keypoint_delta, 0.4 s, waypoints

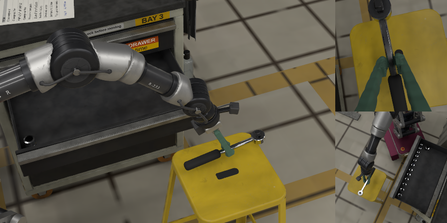R 139 1226 1017, 36 92 13, 35 0 -94, 13. Camera 1974, -2 73 69, 100 2 0

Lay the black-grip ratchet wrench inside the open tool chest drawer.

R397433587499501486490501510
